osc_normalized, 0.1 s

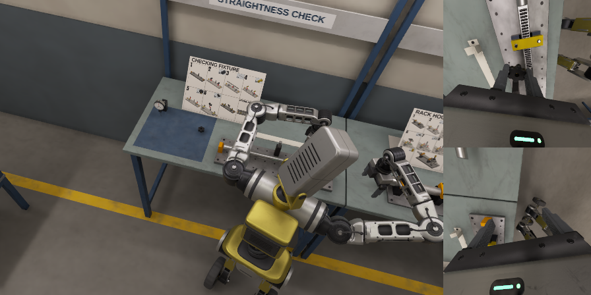R 370 -283 200, 0 0 -100, -80 -60 0, 100. L 438 15 165, -1 1 -100, -99 11 1, 32. Base. Camera -634 -30 1348, 56 26 -79, 52 -85 8

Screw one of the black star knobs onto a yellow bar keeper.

[0.000, 0.000, 0.000, 0.000, 0.000, 0.000, -0.81, 0.004, -0.050, -0.067, -0.005, 0.002, 0.025, 0.59, 0.000, 0.000, 0.000]
